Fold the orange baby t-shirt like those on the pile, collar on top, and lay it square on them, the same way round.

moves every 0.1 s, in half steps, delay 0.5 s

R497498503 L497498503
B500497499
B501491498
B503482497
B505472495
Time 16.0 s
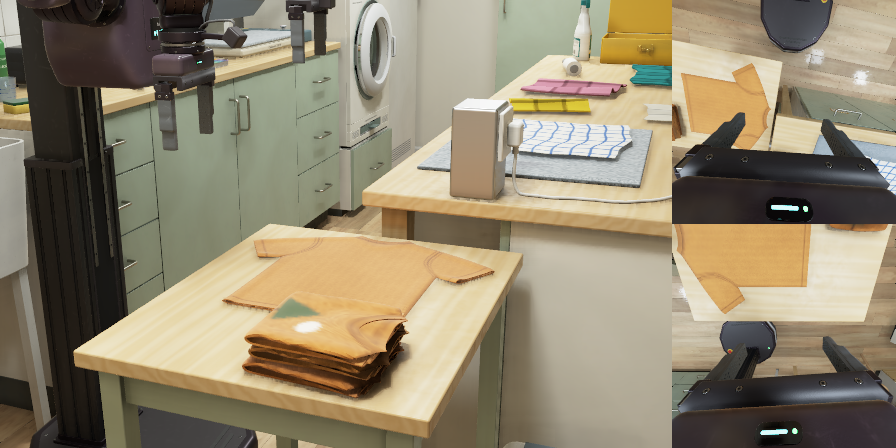C518 R440565560500600500472500404110e369483547 L483543631500600500528500596110e455452704

B506464493
B506458492
B507453491
L497498503 B508450490
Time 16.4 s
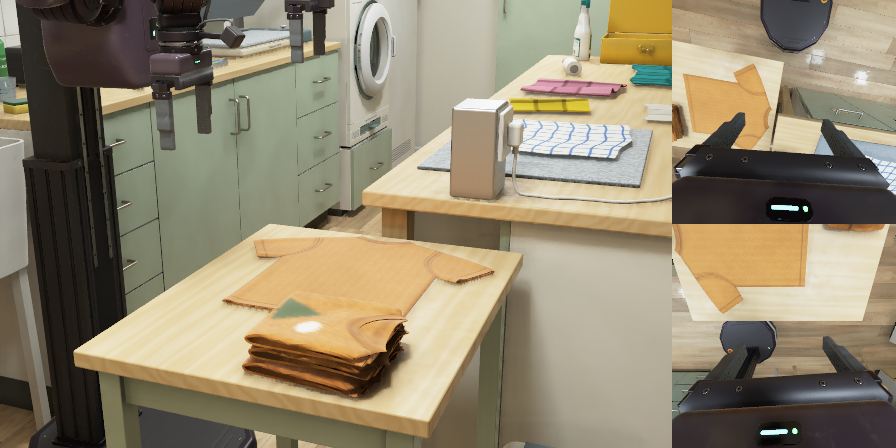C518 R439564557500600500471500404110e367483543 L482543627500600500529500596110e455452699

B508448490
B508448490
B507450490
B507453490
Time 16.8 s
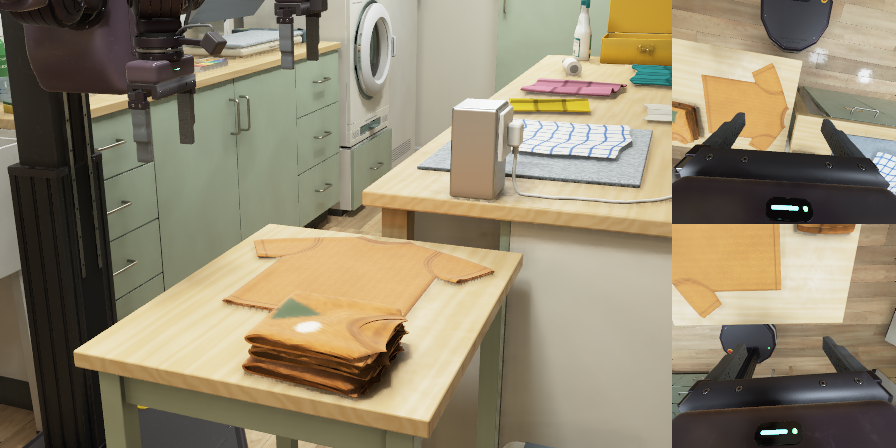C518 R433565536500600500469500405110e361483525 L479543605500600500531500595110e453452679

B506457491
B506463493
B505471495
B503479496
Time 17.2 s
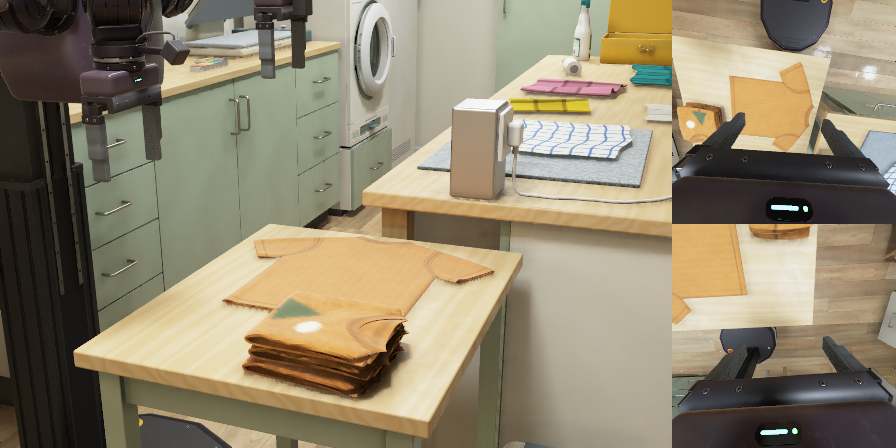C518 R426565511500600500466500406110e353483503 L473543579500600500534500594110e450452654

B501488498
B503495499
B510493500
B522485500
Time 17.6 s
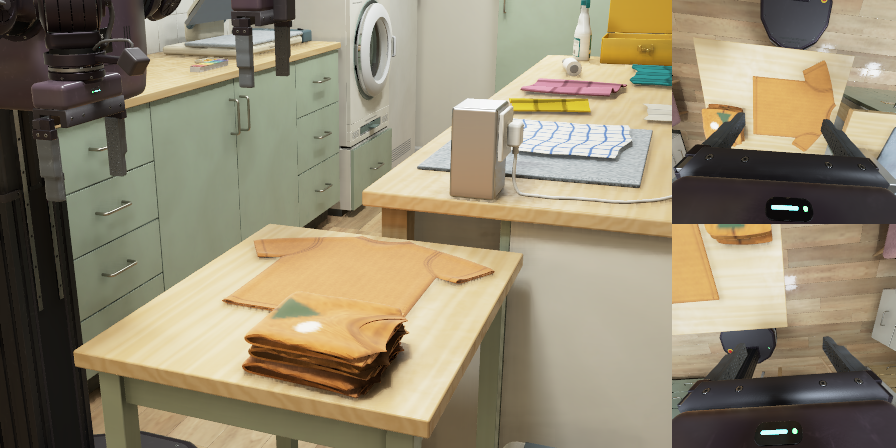C518 R419565493500600501464500407110e347483487 L468543560500600501536500593110e447452636

B532478501
B537474500
B537473500
B531477500
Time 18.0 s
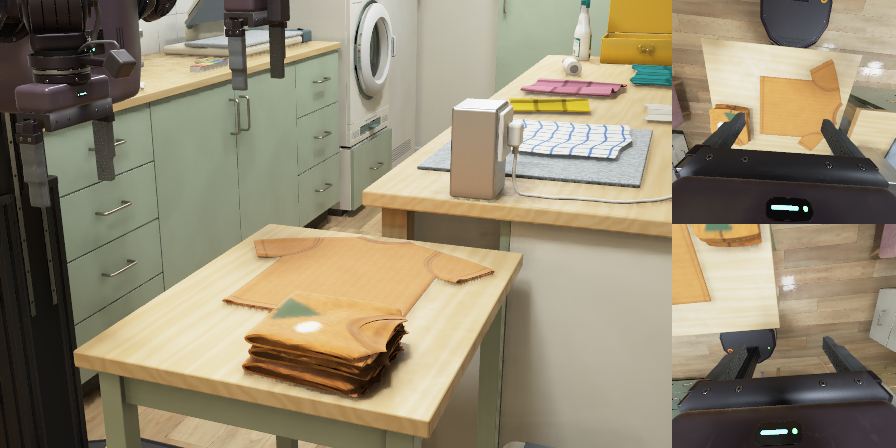C518 R419564490500600500463500407110e347482482 L468542557500600500537500593110e448452631

B520486501
hold
hold
hold
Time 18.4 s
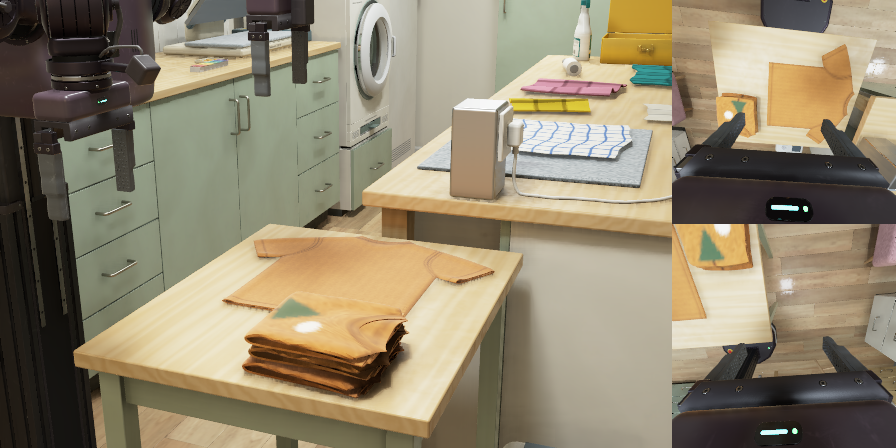C518 R431565472499600501463500407110e358483467 L480543538499600501537499593110e458453614

hold
hold
hold
hold
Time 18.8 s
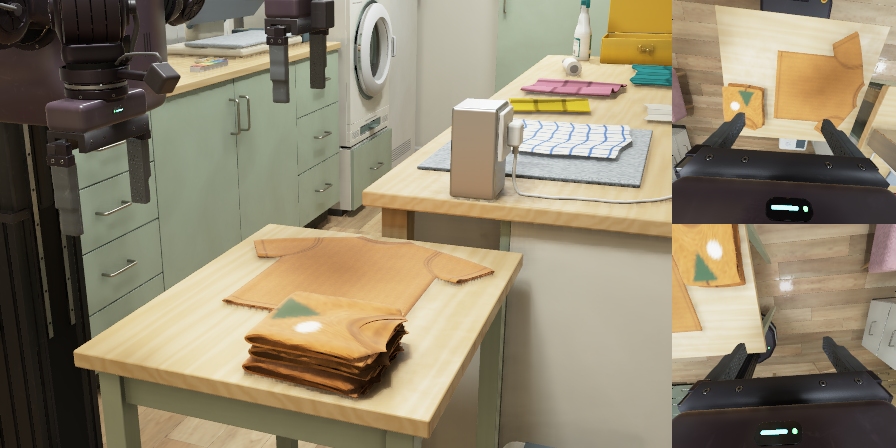C518 R433564469500600500464500407110e361483461 L483543535500600500537500593110e461452611

hold
hold
hold
R499502502 L499502502
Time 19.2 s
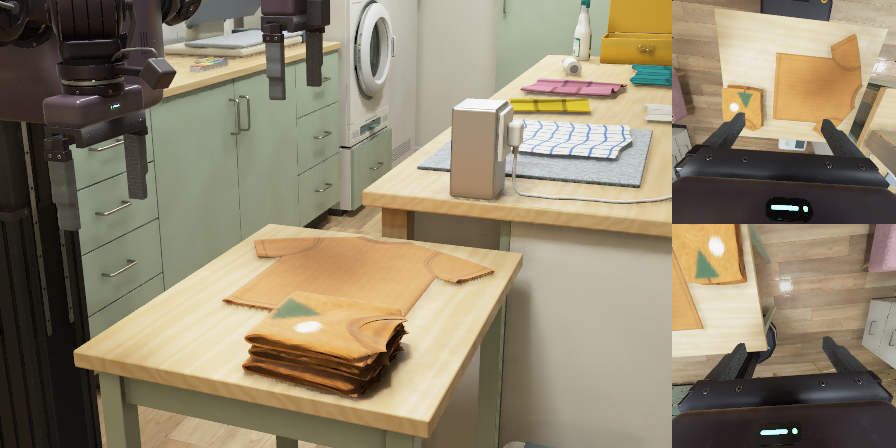C518 R433565468500600501463500407110e361483461 L483543534500600501537500593110e461452609

R500512500e504510501 L500512500e501514493
R500526500e503526500 L500528500e500530494
R497538503e503538500 L499540504e501542496
R497542503e503540500 L499542504e501544496
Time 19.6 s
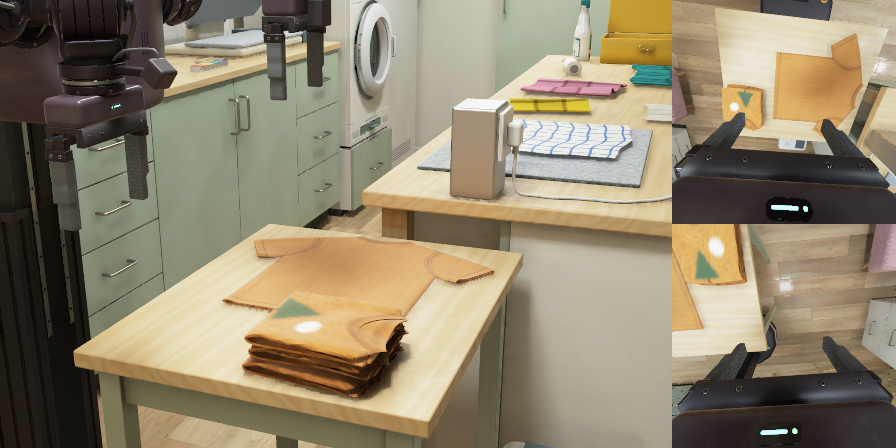C518 R433564469500600500464500407110e361483461 L482543535500600500537500593110e461452610

R497540503e503538500 L499540504e501544496
R497530503e502534501 L497530503e498538496
R497512503e503518500 L497514503e498522496
hold
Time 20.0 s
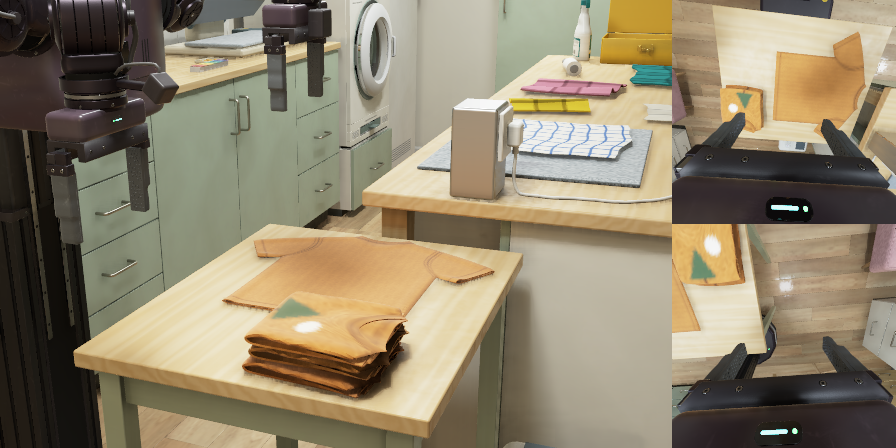C518 R433570468500600500463500407110e361488461 L483549535500600500537500593110e461458610

hold
hold
hold
E501500
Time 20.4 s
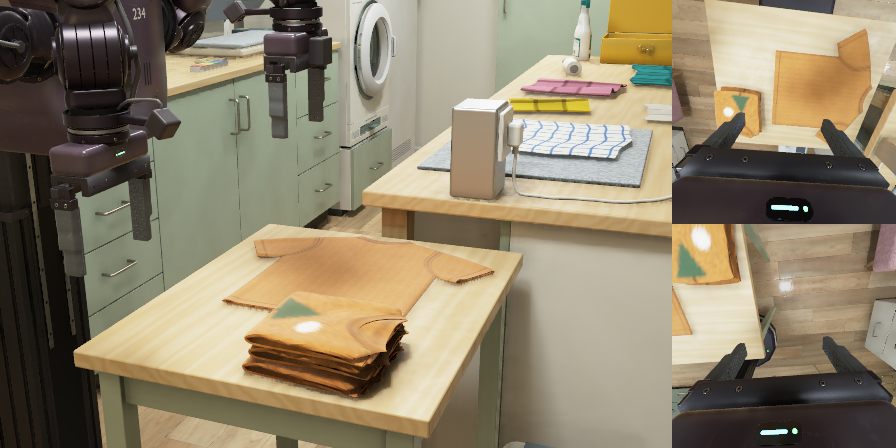C518 R433577468500600500463500407110e361496461 L483556535500600500537500593110e461465610

E516501
E543502
E571503
E584503
E575503
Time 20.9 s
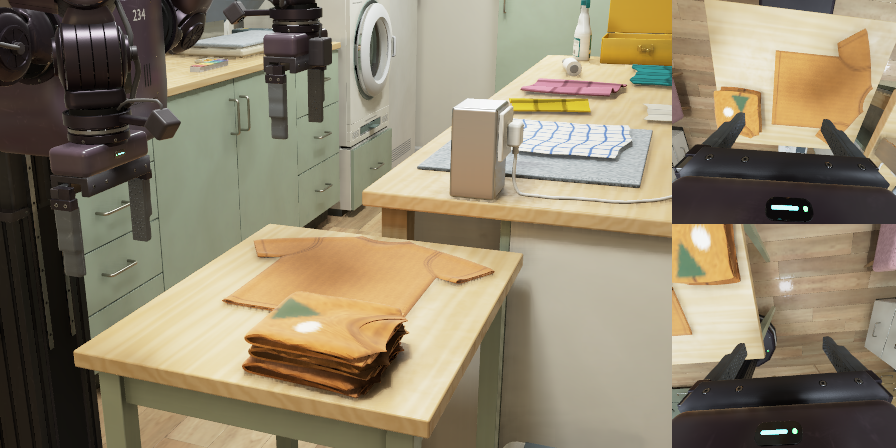C518 R433577468500600500464500407110e361495461 L483555535500600500537500593110e461465610

E548502
hold
hold
hold
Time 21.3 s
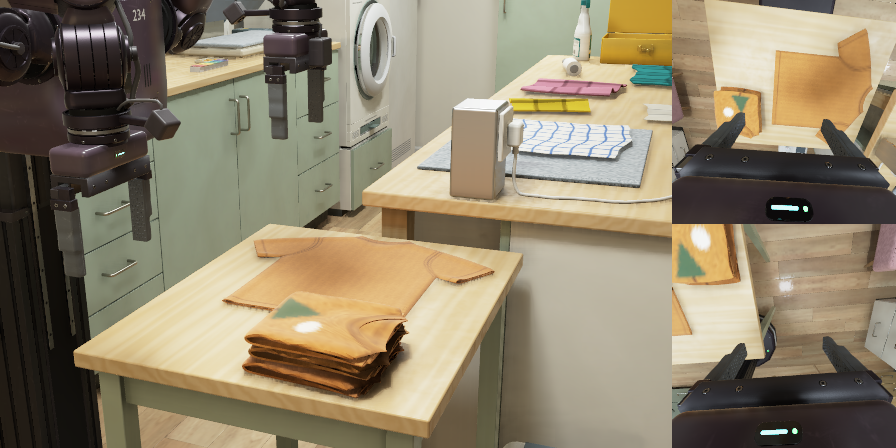C518 R433577468500600500463500407110e361495461 L483555535500600500537500593110e461465610

hold
hold
hold
hold
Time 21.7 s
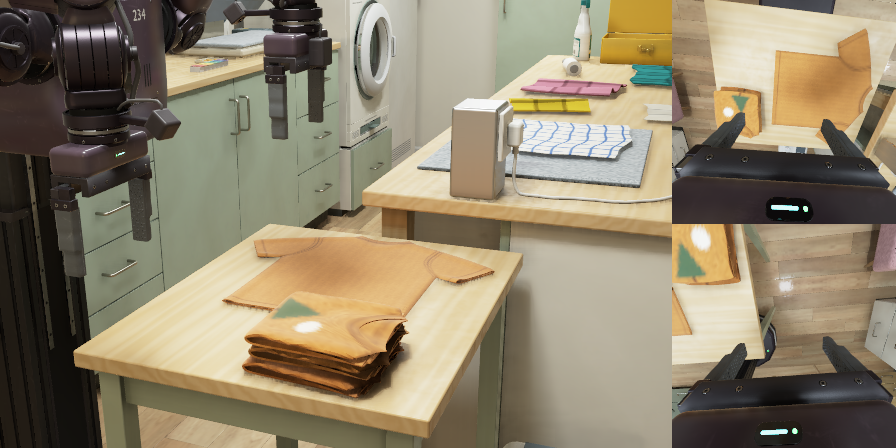C518 R433577468500600500464500407110e361495461 L483555535500600500537500593110e461465610

hold
R496500502
R496500502502500499500
R495500503504502498500e494504501
R495502503503502496500e491506500
R495504503503500496500e488510499
R493504503505500496500e488512499
R494506505505502496500e486516498 L499498503
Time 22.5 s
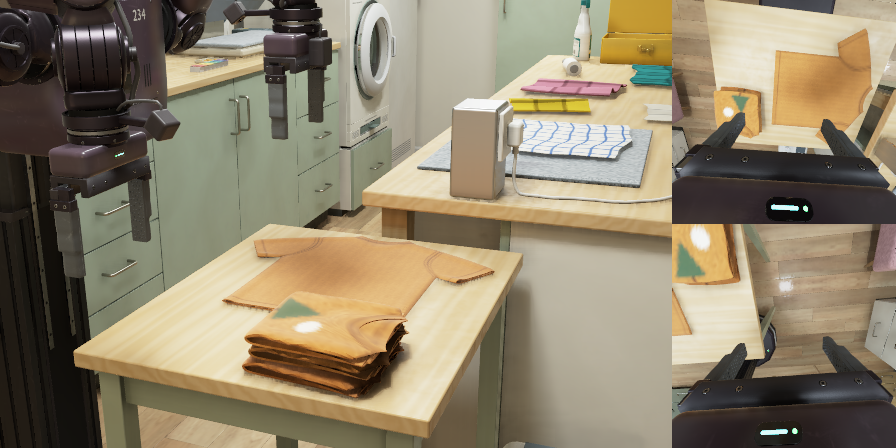C518 R433577468500600501464501407110e361496461 L483555535500600500537500593110e461465610

R495508509506500495500e488520497
R494510512509498496500
R495510513508498494500
R499510516508498494500e488530497
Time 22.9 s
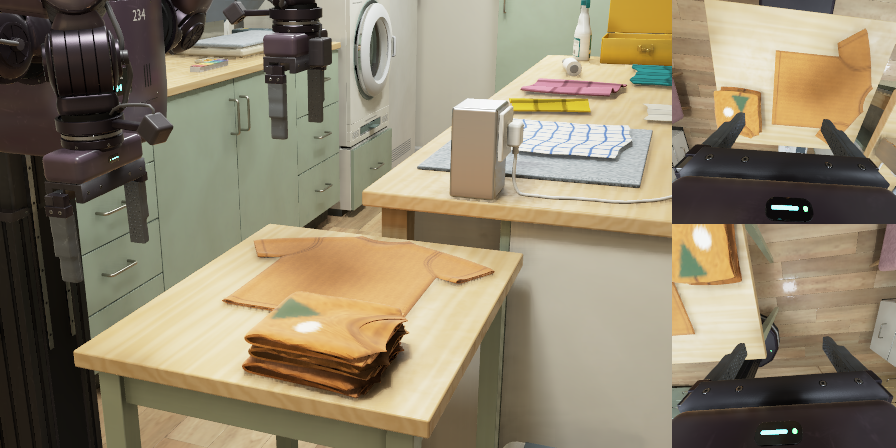C518 R432578468503600504463505407110e357499461 L483555535500600500537500593110e461465610

R503512521510496493500e493534495
R505514524510494493500e494538492
R508512530510492493500e496540491
R512514534512490492500e500542491
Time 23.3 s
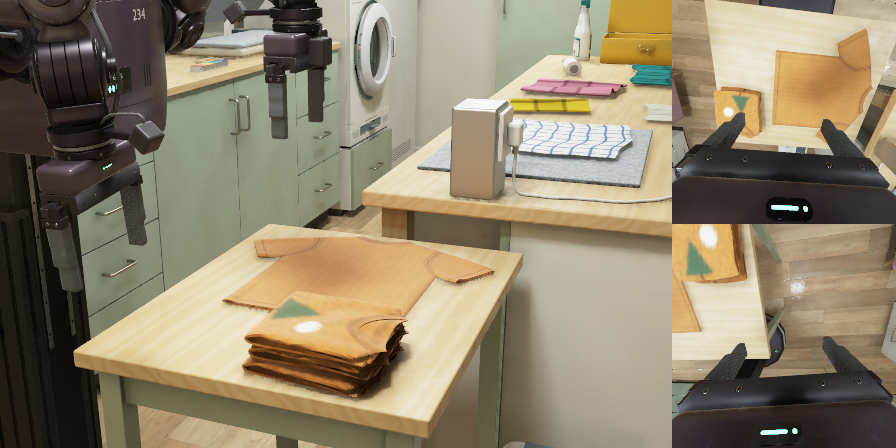C518 R432581470507599510464512408110e353503461 L483555535500600500537500593110e461465610

R516512537512488492500e504542489
R518510542511486490500e511542490
R520510546509484491500e517542489
R524508549509482491500e523536489
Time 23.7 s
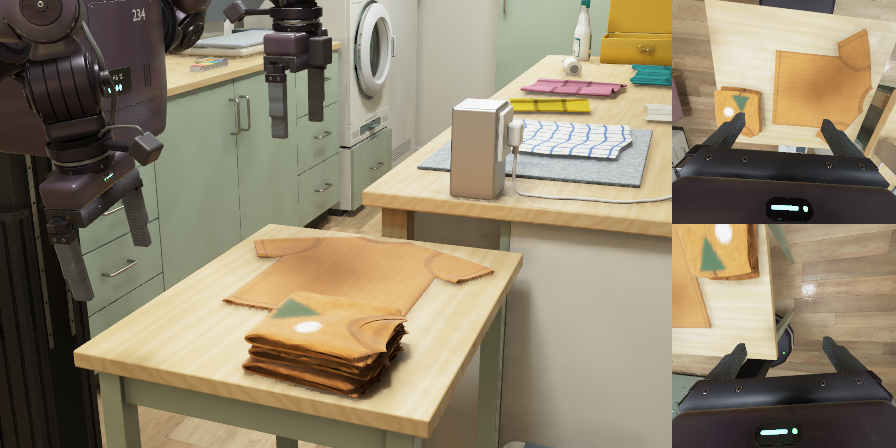C518 R433584475512598518469521407110e352511460 L483555535500600500537500593110e461465610

R523508551509480491500
R523504551507478492500
R523502551503476492500e539526488 Le500500496
R522500549501474493500e541514489
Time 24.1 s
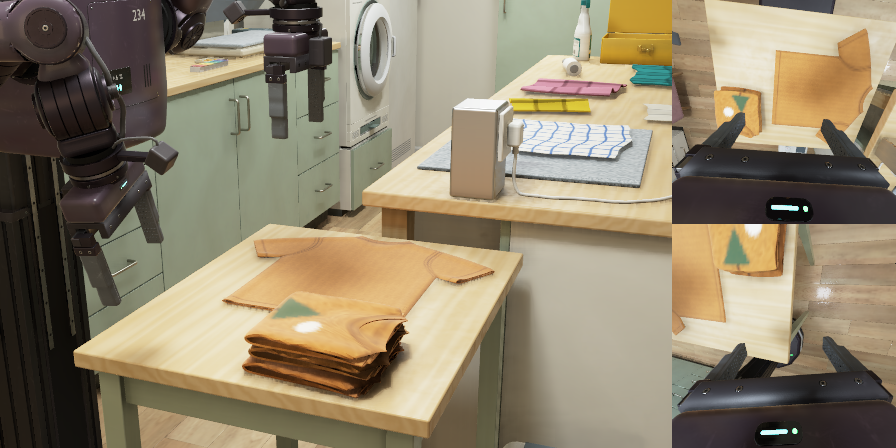C518 R438587484516595528480531407110e353519458 L483555535500600500537500593110e461465610

R523498553500470491500e548508488 Le504500494
R519498549499472494500e544504490
R513498540496474495500e545498492
R509498536494474496500e543490492
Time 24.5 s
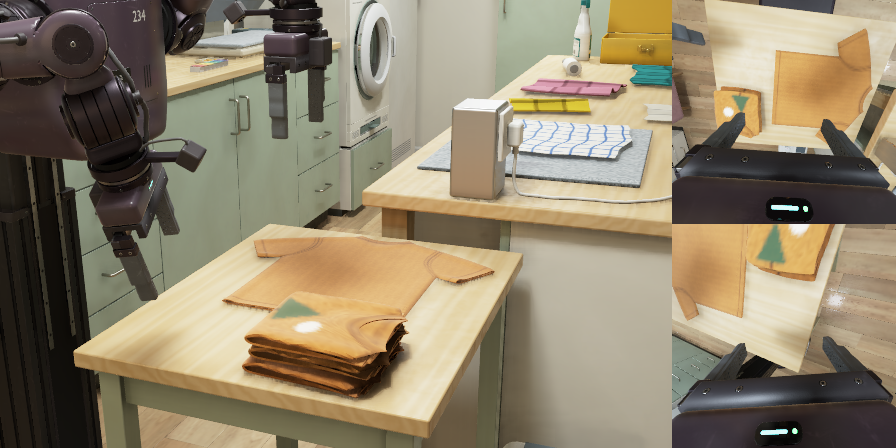C518 R442588494516592535497536407110e359526456 L483555535500600500537500593110e461465610

R506498530492474497500e544484494
R505498524489476496500e540480496
R504498518489476496500e538476500
R501498511488478499500e536472500
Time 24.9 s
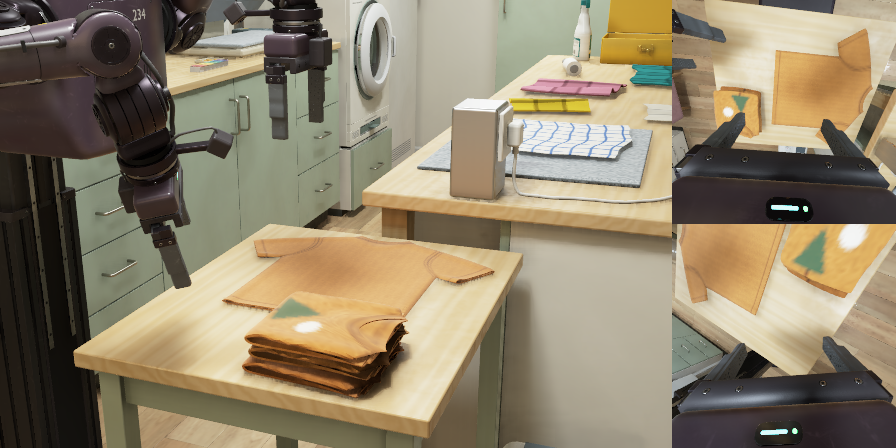C518 R447588504512592537520534408110e369526454 L483555535500600500537500593110e461465610

R500498504487480500500e535468503
R497498499484482499500e529464504
R497498493484484499500e523462507
R495496489485484501500e523464507
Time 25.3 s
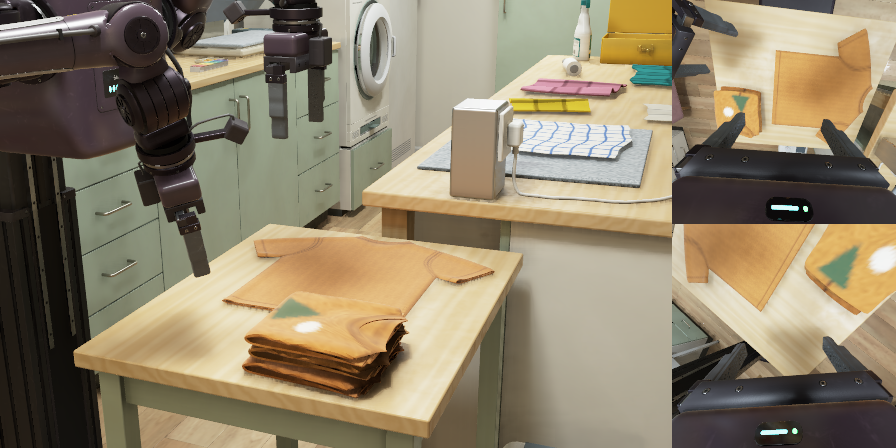C518 R449588509508594532538527412110e378522453 L483555535500600500537500593110e461464610

R496496487485486501500e520464508
R497496484485490501500e515464508
R494496483486492503500e513468509
R494494483487492502500e511468508
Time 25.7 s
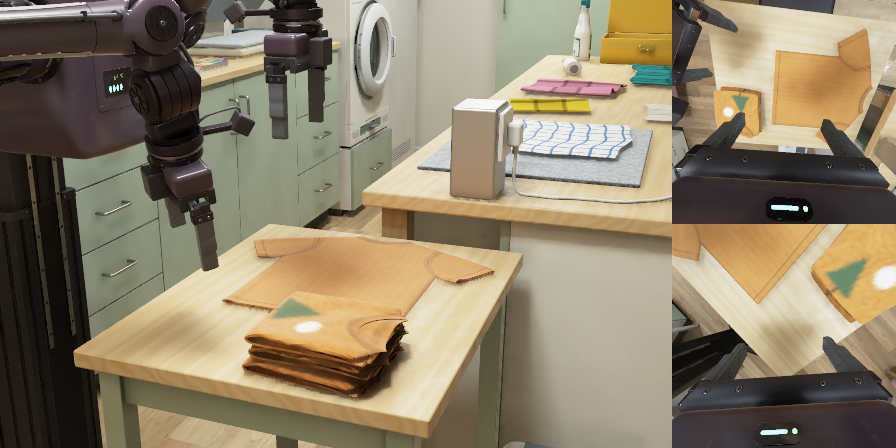C518 R448588508504597522550517415110e384514454 L483555535500600500537500593110e461465610

R496494482487492502500e508472507
R496494482489494501500e506474508
R495494485491496500500e503478507
R497494488491498500500e503480507
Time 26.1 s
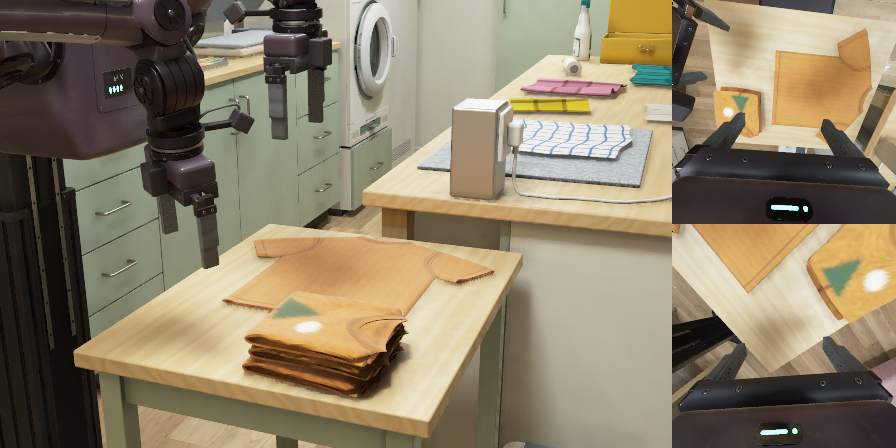C518 R448588504501599512558509419110e387506455 L483555535500600500537500593110e461465610

R496496491494498501500e505486506
R497496495496498502500e504492503
R498496496e504494503
hold
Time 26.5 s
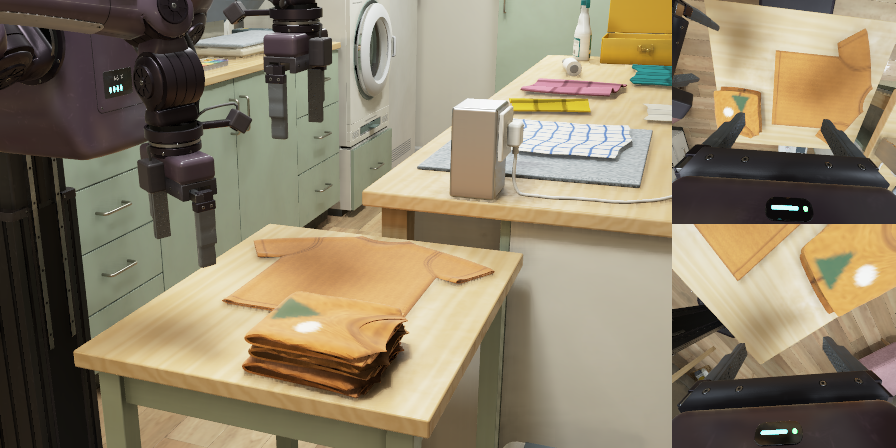C518 R447586500500600504562503421110e387501457 L483555535500600500537500593110e461465610

hold
hold
hold
hold
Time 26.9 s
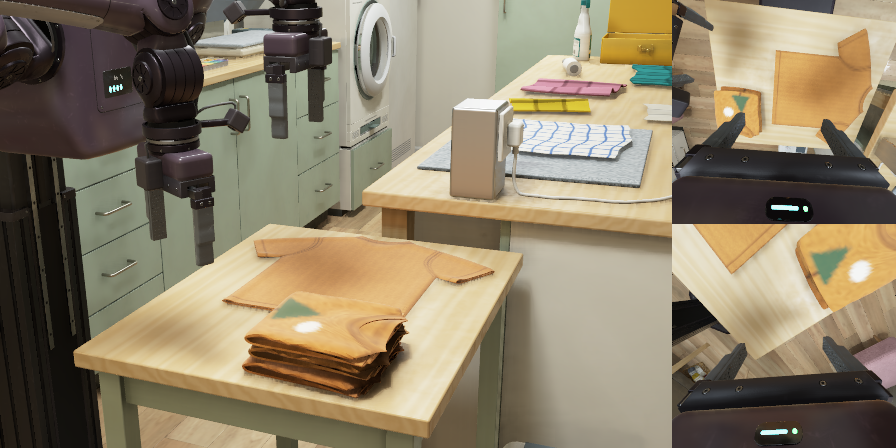C518 R446586498499600501562501422110e388499458 L483555535500600500537500593110e461465610

R498498505
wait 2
R497498504
hold
R500498504497500499495 L498500505500500500495
R503500514497498499500 L493510523500492500500
R507502528500496500490 L490524543500484500490
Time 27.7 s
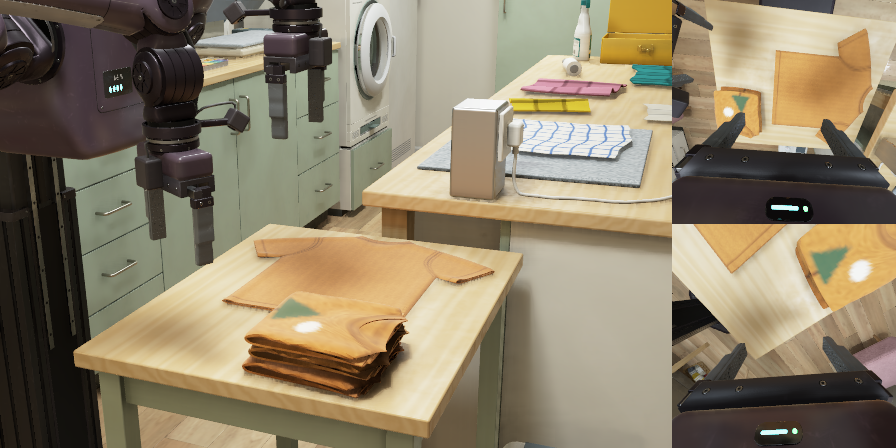C518 R446586498500600501562501422110e388498458 L483555535500600500537500593110e461465610

R509504536500494500500 L487530555500480500500
R510508539500492500486 L487532560500476500484
R508508540500492500500 L485534561500474500500
R508508540500492500492 L484538563500474500493
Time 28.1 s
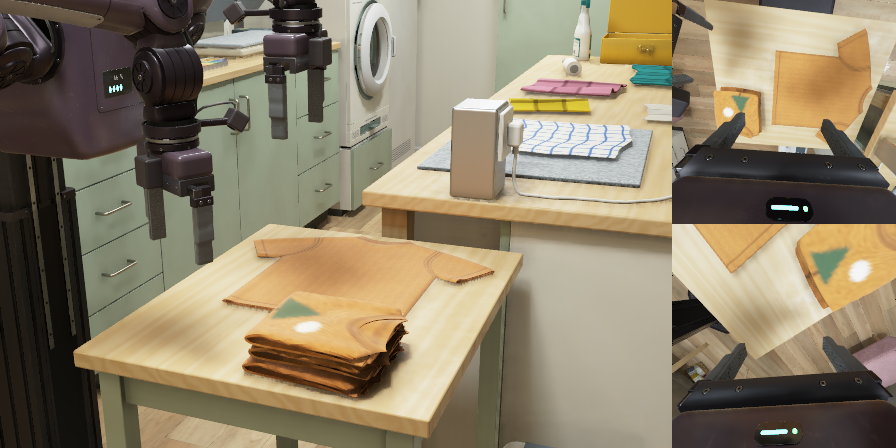C518 R446586499500600500563500422110e389498458 L482556536500600501534500594110e462465611

R510510539500492500500 L484540563500472500500
R511512541500492500493 L483540566500472500493
R512512543499490498500e544490521 L483540566500470500500
R509512542500490500491e542490522 L480540565500468500492
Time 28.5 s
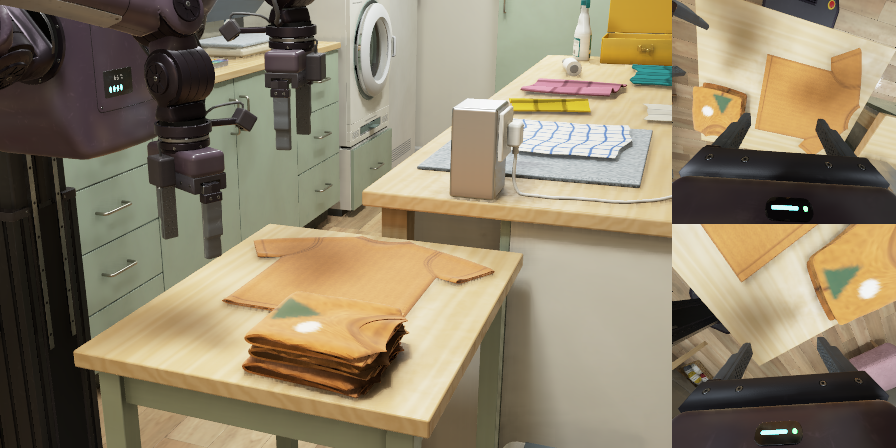C518 R449588507500600500567500426094e397496461 L480564549500600500517500599094e467466621

R508512540500490500500e542496522 L480542565500466500500
R508514540502490499492e544500521 L482544564500466500492
R508518540502488499500e544502521 L483544562500466500500
R509518538499488498491e543506524 L483544557500464500492
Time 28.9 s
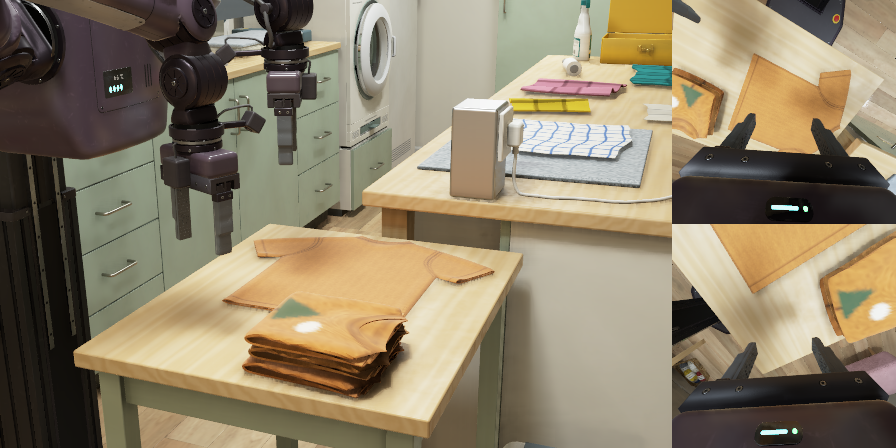C518 R452591516500600499572500431079e407494465 L476573563500600500495500600080e473470632

R508520534500490500500e538508524 L484544554500464500500
R508518530500490500491 L484542550500464500491e527546533
R506518526499488498500 L485542543500464500500e537564535
R506520526500488500491 L486542540502464499492e532560529
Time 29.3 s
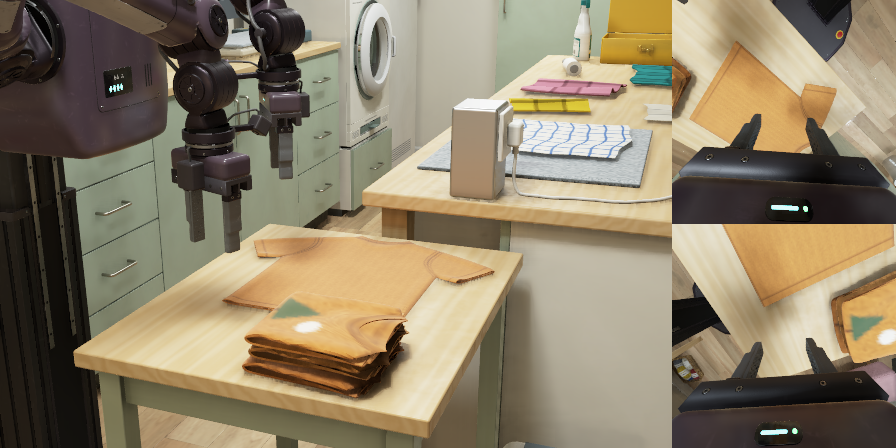C518 R454594525500600500577500437062e416493470 L472583577500600500469500595064e477474642

R506522522500490500500 L487538533502464499500e523552524
R504522518500490500495 L489536528500464500495e520552524
R501520515500488500500 L489536523500468500500e520554519
R501520511499490498500 L489534519500472500500e518552514
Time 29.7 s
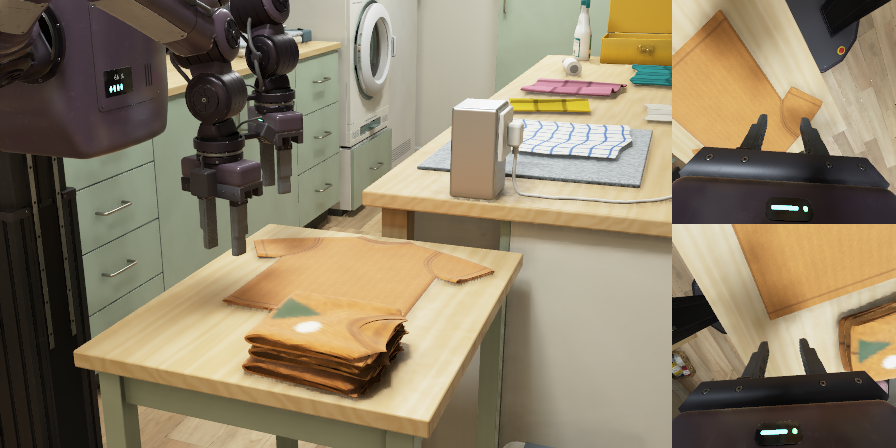C518 R456599531500600499583499444043e424494475 L469593588500600500443500582047e482484650

R500522509500492500500 L490532516499478498500e513542509
R502522508502492499500 L491530513499482498500e509538509
R501522506502494499500 L492528511500484500500e509542509
R501522506500494500500 L494524510500486500500e506536508
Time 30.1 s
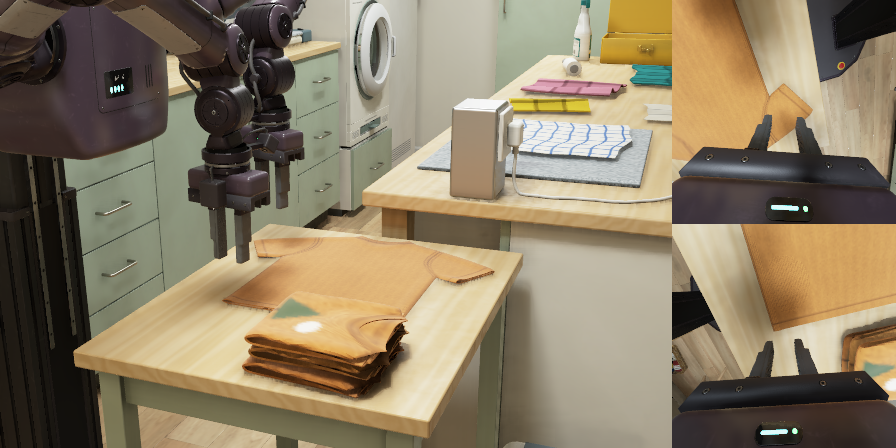C518 R457604536500600499587500451029e430497479 L467602594500600500423500564034e487496655

R503520505499494498500 L494522510500488500500e504524503
R500522504500494500500 L493522508500488500500e504518498
R499520503500494500500 L494520505500488500500e503520501
R500520500500494500500 L495518503500488500500e504526503
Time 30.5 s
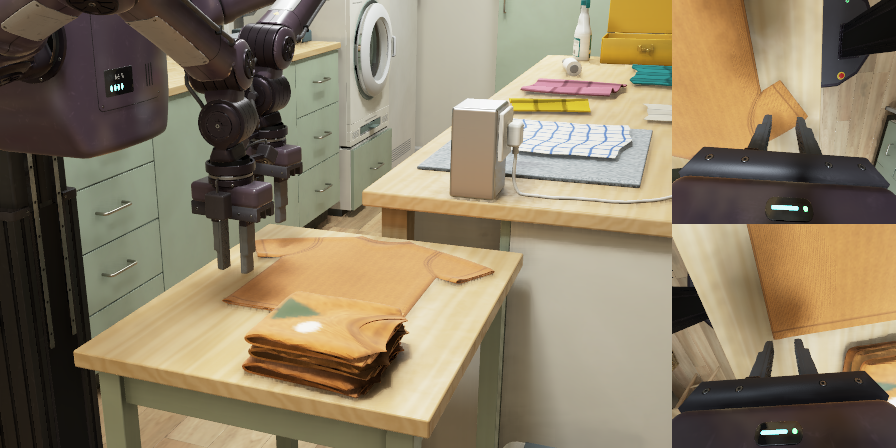C518 R458609538500600500590500456029e433500481 L466609597500600500414500551034e490505658

R500518500500494500500 L496516502500490500500e502528504
R500516500 L498514501499492498500e501524502
R498510501 L496508502500494500500e501516502
hold
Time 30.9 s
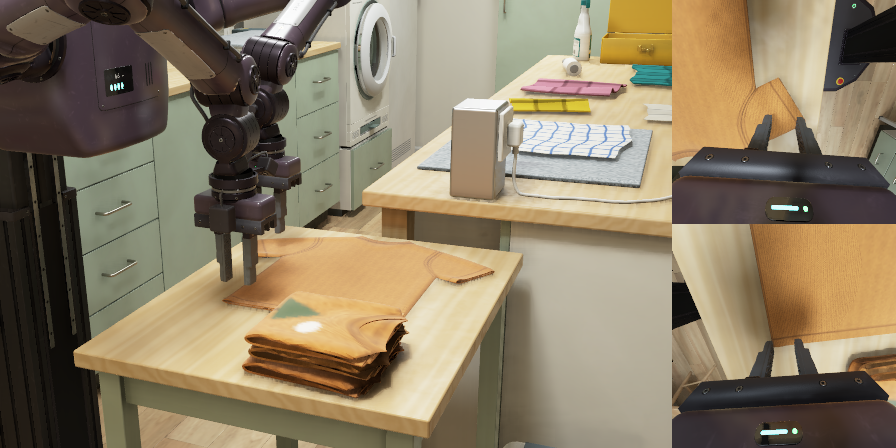C518 R459614539500600499592500460029e436502483 L465614599500600500410500543034e491510658

L497500499
hold
hold
hold
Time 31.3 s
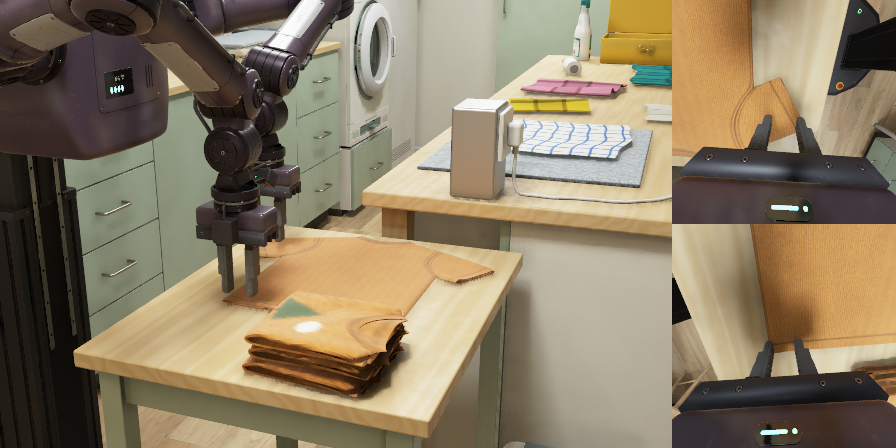C518 R459617539500600499593500463029e437504483 L464617599500600500407500537034e491515659

R497498499 L497498499
R498498496 L496496497
R498500496
hold
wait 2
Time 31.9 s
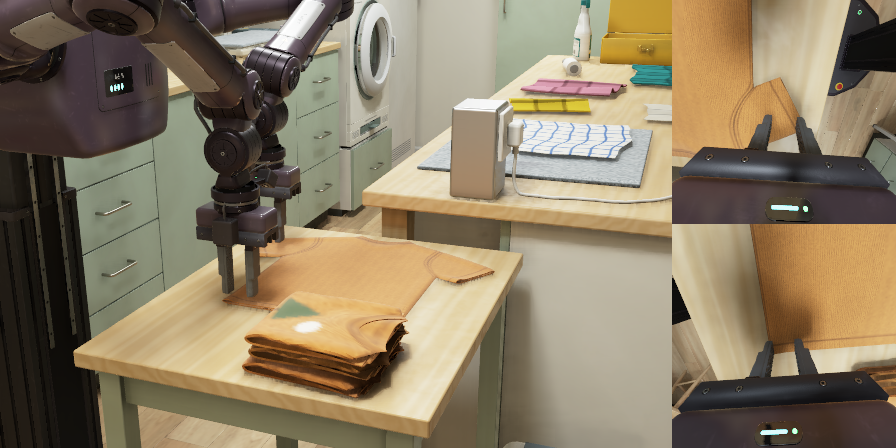C518 R459617539500600499593500463029e437504483 L464617599500600500407500537034e491515659

L498500501
R497502499 L498502501
R497504499 L497504499
R497504499 L497504499
R498504501 L497504499
R498504501
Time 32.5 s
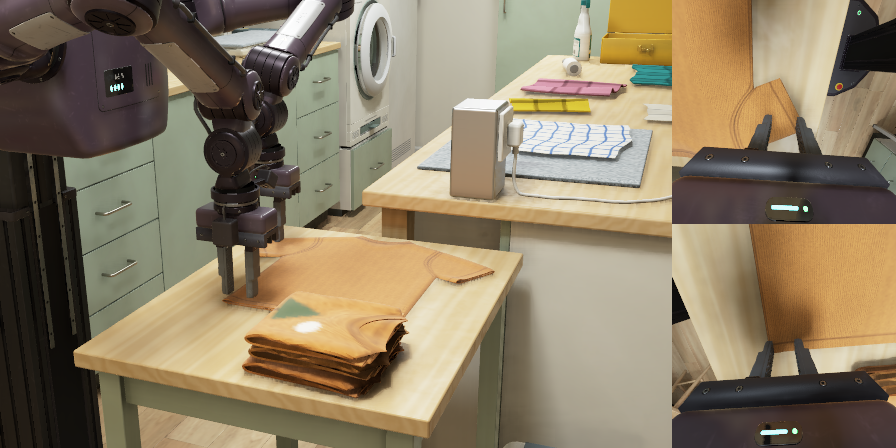C518 R459618538500600499593500463029e437504483 L464617599500600500407500537034e491515659

R497504499 L498504501
R497504499 L498504501
R497504499500498500494 L497504499500500500495
L497504499
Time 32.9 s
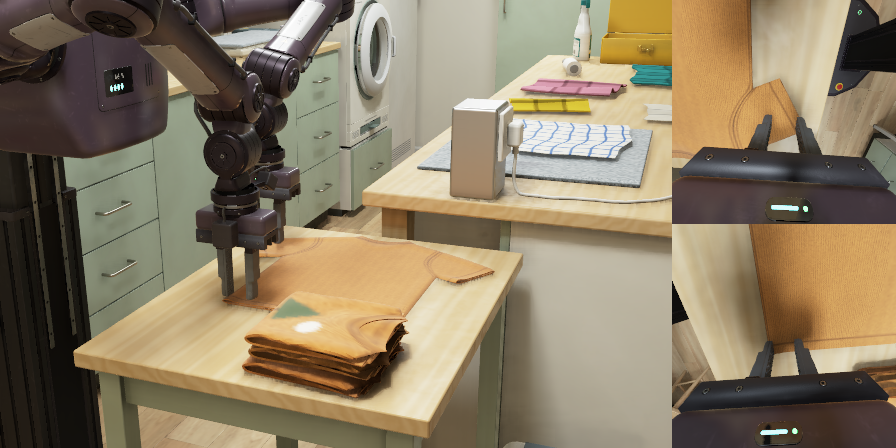C518 R459619538500600499593500463029e437505483 L464618599500600500407500537034e491516659

R500504500 L498504501
R498504501 L498502501501500497505
R497504499 L498502501
L497504499500500500500
